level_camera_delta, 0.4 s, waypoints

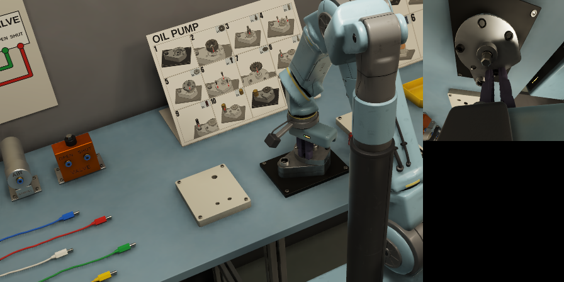R 107 901 1079, 0 100 0, 76 0 -65, 8. Camera 972, -7 61 79, 99 12 0

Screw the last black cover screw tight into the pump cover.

R504500503500605500492
